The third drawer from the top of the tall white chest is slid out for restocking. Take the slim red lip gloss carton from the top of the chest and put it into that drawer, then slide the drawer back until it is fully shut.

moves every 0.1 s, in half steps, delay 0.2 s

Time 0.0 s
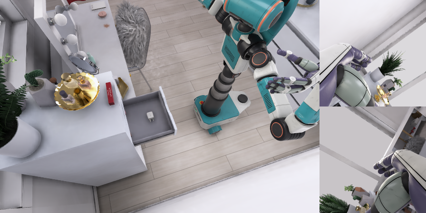C563 R499608452444487418417508555093t515490622i521603619m504605623r487605619l472601598e529652545 L580602332410493544544501590093t515510622i521397619m504395623r487394619l472399598e632686315

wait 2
Li501500500r500508502l500502501
Li502500500m501500500r500536501l501519507
Li502500500m502500500r501558485l504543503
Lr503561464l509560482
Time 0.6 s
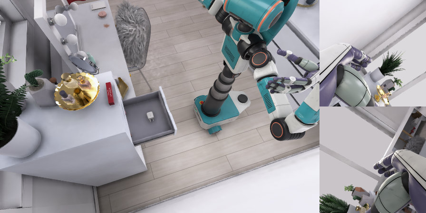C563 R499608452444487418417508555093t515490622i521603619m504605623r487605619l472601598e529652545 L580602332410493544544501590093t515510622i522397619m504395623r487399621l472400599e632686315

Lr504539462l509548467
Lr503516472l507526470
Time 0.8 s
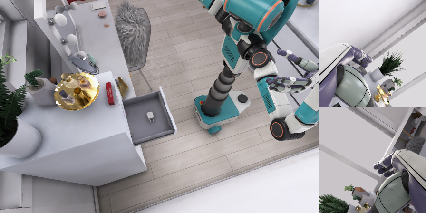C563 R499608452444487418417508555093t515490622i521603619m504605623r487605619l472601598e529652545 L580602332410493544544501590093t515510622i523397619m505395623r487442615l474429605e632686315

Ll503508483
hold
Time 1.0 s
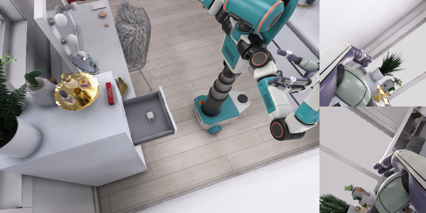C563 R499608452444487418417508555093t515490622i521603619m504605623r487605619l472601598e529652545 L580602332410493544544501590093t515510622i523397619m506395623r491467587l480464581e632686315

L489504501499500499500t500496500i500503501m500504500r500501497
L470512500497502495500t500493500i500506502m500507500
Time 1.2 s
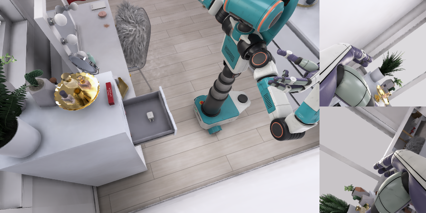C563 R499608452444487418417508555093t515490622i521603619m504605623r487605619l472601598e529652545 L580602332410493544544501590093t515510622i523397619m506395623r491468580l481467572e632686315

L450520499494504492500t500490500i500509503m500510500
L435526498492506491500t500489500i500508502m500511500r500500499
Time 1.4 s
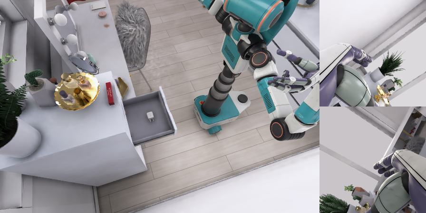C563 R499608452444487418417508555093t515490622i521603619m504605623r487605619l472601598e529652545 L579602332410494544544502590093t515509622i523397619m506396623r491468579l482468571e632686315

L422532498492508488500t500489500i500509502m500511500
R501498501 L413536498491508486500t500495500i500504501m500505500
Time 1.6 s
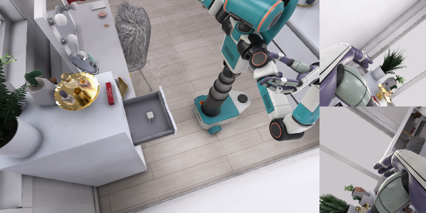C563 R499608452444487418417508555093t515490622i521603619m504605623r487605619l472601598e529652545 L572605332411499546546503589083t515501622i523404621m506403623r491469579l482468571e630688316

L409538500489506485500t500497500i500503501m500504500
L408538499491506486500i500503500
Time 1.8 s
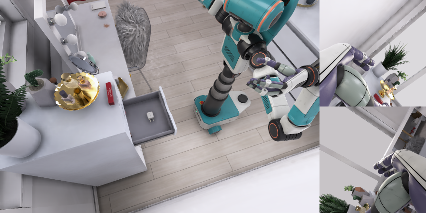C563 R499608452444487418417509555093t515490622i521603619m504605623r487605619l472601598e529652545 L563609332413505549549503587070t515495622i523409622m506410623r491469578l482468571e630688316

L408536499491508486500t500498500
L406536500489508485500t500496500i500503501m500504500l501500500
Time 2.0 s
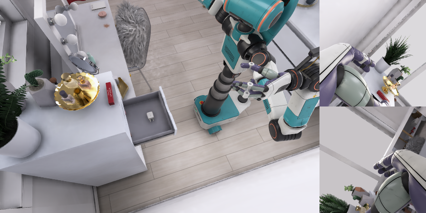C563 R499608452444487418417509555093t515490622i521603619m504605623r487605619l472601598e529651545 L552614332414513550551504586068t515494622i523410623m506412623r491469578l482468571e631687315

L421532502491506489500t501483499i500509501m500510499r500501496l501500497e571410510
L445524499494504492500t500501500i500501500m501500500r500500499l501500500e595378528
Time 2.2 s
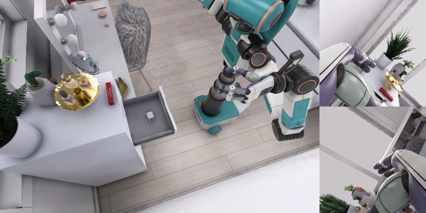C563 R499608452444487418417509555093t515490622i521603619m504605623r487605619l472601598e529651545 L542619332417519553554504584065t515493622i523412623m506413623r491469578l482468571e635681316

L456520498495502493500t500504500i500498500e575374536
L456516498494502495500m500494500r500500501e530400529
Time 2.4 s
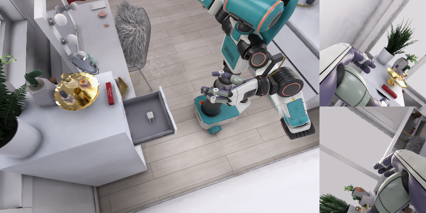C563 R498608452444487418417508555093t515490622i521603619m504605623r487605619l472601598e529651545 L533623333419525554557505582052t516484622i523417624m506418623r491469577l482468569e646667318

R499500499 L442522499494504492500l500499501
L426528499492504488500
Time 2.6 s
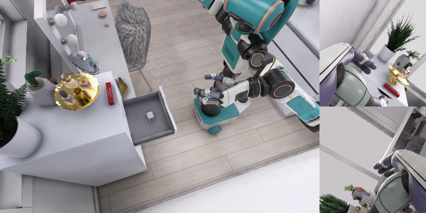C563 R499608452444487418417508555093t515490622i521603619m504605623r487605619l472601598e529652545 L530624332420527554557505582059t515489622i523415623m507415623r491469577l482468570e649661320

L415532502491506486500
L408534504491506486500
